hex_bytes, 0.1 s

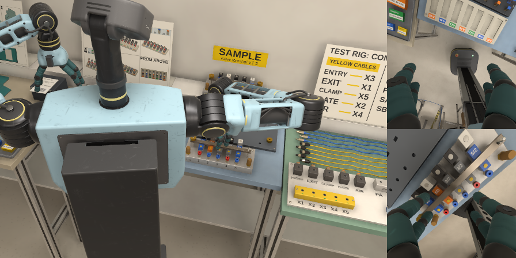R 118 891 973, 0 100 0, 51 0 -86, 69, tips 18 -43 131, 19 43 132, -19 42 131, -19 -42 131. L -401 651 943, 0 100 0, 99 0 11, 112, tips 19 66 131, 19 -66 131, -19 -66 131, -19 66 131. Base. Camera 992, 3 66 75, 100 -4 0

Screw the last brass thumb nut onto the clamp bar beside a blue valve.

9158A78028058025F08D280080D801800800800800800800800800800800800800800800800000800800800800800800800800800800800800800800800
